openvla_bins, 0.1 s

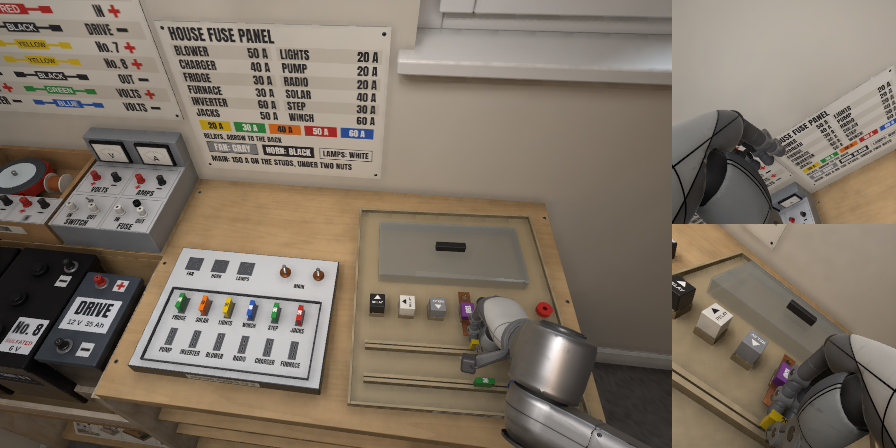R 247 205 688, 2 65 76, 8 -76 64, 3, tips 17 41 134, 25 61 135, 6 60 135, -11 44 64. L -243 -268 359, 3 65 76, -2 76 -65, 104, tips 9 10 133, 25 -112 135, 7 -113 135, -11 -113 131. Base. Camera 711, -3 -65 -76

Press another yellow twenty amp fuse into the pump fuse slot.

126 123 121 128 127 126 0 128 128 128 128 128 128 128 128 128 128 128 127 128 128 128 128 128 128 255 128 128 128 128 128 128 128 128 128 128 128 128 128 128 128
